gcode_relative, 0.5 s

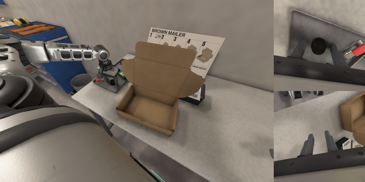R 330 -225 1011, -2 49 -87, -5 87 49, 30. L 373 447 869, 8 2 -100, -22 97 0, 62. Base. Head 36 48. Camera 104 46 1283, 54 39 -74, 59 -81 0

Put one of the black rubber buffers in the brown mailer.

T2 G91 G1 X0.2 Y0.2 Z-0.4 A0.0 B0.0 C0.0 S51.4
